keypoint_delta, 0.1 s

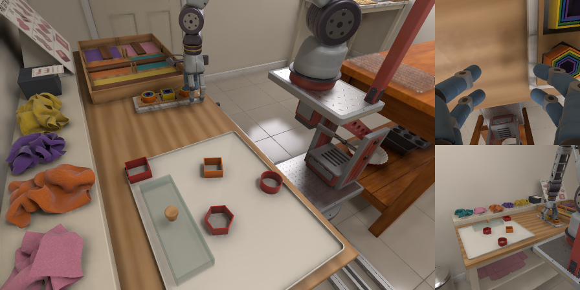R -71 440 786, 0 100 0, -30 0 95, 65, tips 18 -40 147, 18 41 147, -18 39 146, -18 -39 147. Base. Camera 1359, 3 67 75, 100 -4 0

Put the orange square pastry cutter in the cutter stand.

R514500435497499500506501494t500500500i500499500m500500500r500500500 B500500500
